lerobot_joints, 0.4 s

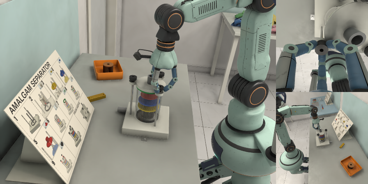R joints -20 -7 104 -4 73 144, 347 116 207, 0 0 -100, -55 -84 0, 22, tips 0 -20 146, 16 9 147, -16 10 146. Torso joints 155. Base. Camera 488 968 685, -6 -86 -51, -100 3 7
{"j1.pos": -20.1, "j2.pos": -7.4, "j3.pos": 103.6, "j4.pos": -4.1, "j5.pos": 73.1, "j6.pos": 144.1, "grip.pos": 16, "thumb_x.pos": 0.0, "thumb_y.pos": -19.8, "thumb_z.pos": 146.3, "index_x.pos": 16.3, "index_y.pos": 9.1, "index_z.pos": 146.5, "middle_x.pos": -16.4, "middle_y.pos": 9.6, "middle_z.pos": 145.6, "t1.pos": 155.0, "forward.pos": 0.0, "left.pos": 0.0, "turn_left.pos": 0.0}

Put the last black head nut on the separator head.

{"j1.pos": -20.2, "j2.pos": -7.4, "j3.pos": 103.1, "j4.pos": -4.1, "j5.pos": 73.6, "j6.pos": 162.1, "grip.pos": 16, "thumb_x.pos": 0.0, "thumb_y.pos": -22.1, "thumb_z.pos": 146.4, "index_x.pos": 18.3, "index_y.pos": 10.1, "index_z.pos": 146.6, "middle_x.pos": -17.6, "middle_y.pos": 10.5, "middle_z.pos": 145.8, "t1.pos": 155.0, "forward.pos": 0.2, "left.pos": -0.1, "turn_left.pos": 0.0}
